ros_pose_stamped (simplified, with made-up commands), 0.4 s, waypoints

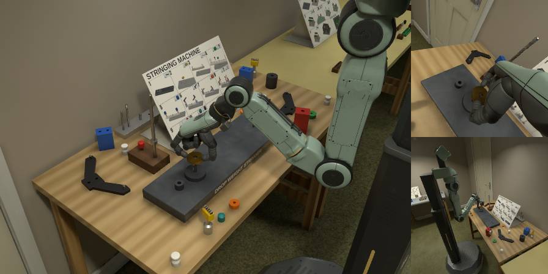R 421 198 109, -7 7 -100, 90 43 -3, 27, tips 22 24 130, 22 86 131, 8 54 76, -13 51 67. Base. Camera -241 887 895, 54 -60 -59, -74 -67 1
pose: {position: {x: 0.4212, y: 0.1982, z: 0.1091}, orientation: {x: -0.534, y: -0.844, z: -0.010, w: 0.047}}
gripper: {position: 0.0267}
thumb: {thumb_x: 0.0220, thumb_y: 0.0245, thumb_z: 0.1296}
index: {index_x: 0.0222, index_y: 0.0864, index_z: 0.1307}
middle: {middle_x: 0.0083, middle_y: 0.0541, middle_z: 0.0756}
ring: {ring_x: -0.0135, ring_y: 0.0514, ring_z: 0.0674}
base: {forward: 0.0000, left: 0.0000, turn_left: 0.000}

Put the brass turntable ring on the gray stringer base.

pose: {position: {x: 0.4222, y: 0.1964, z: 0.1066}, orientation: {x: -0.535, y: -0.844, z: -0.009, w: 0.044}}
gripper: {position: 0.0110}
thumb: {thumb_x: 0.0219, thumb_y: 0.0316, thumb_z: 0.1272}
index: {index_x: 0.0231, index_y: 0.0775, index_z: 0.1271}
middle: {middle_x: 0.0082, middle_y: 0.0533, middle_z: 0.0770}
base: {forward: -0.0001, left: 0.0000, turn_left: 0.000}
